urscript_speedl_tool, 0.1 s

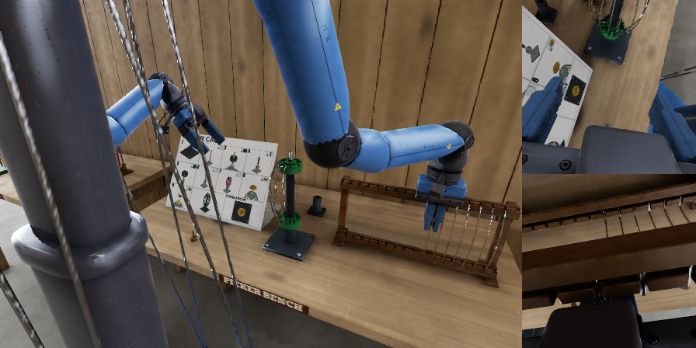R 414 410 606, 0 100 0, 89 0 -45, 8. L -151 252 813, 64 74 -21, -32 0 -95, 94. Base. Camera 1309, -1 40 92, 100 3 0

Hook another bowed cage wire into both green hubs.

speedl(in_tool([0.000, 0.009, 0.003, 0.00, 0.00, 0.00]), a=5) # right
rq_move(255) # right
speedl(in_tool([0.000, 0.000, 0.000, 0.00, 0.00, 0.00]), a=5) # left
rq_move(0) # left
set_base([0.000, 0.000, 0.00])
